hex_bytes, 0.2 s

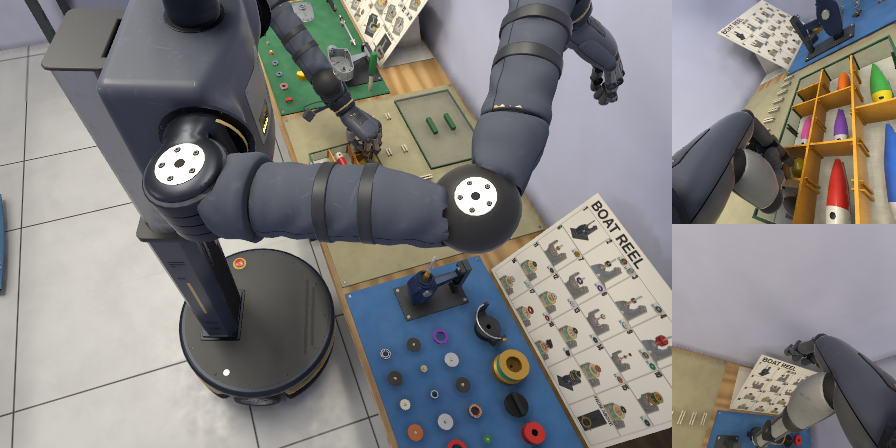R 362 481 556, 0 100 0, 100 0 0, 96, tips 15 -12 123, 21 106 124, 4 106 125, -13 107 122, -28 104 102. L 107 957 809, 21 96 -17, -75 27 60, 0, tips 21 -44 80, 17 -48 125, 6 -43 75, -10 -40 67, -22 -39 60. Base. Camera 1764, 2 85 53, 100 -3 0

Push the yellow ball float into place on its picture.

8008008008008008000008008008008008008008008008008008008008008008007FF7F57E4800800800FFF80080080080280D7FC800800800800800800800800800800800800
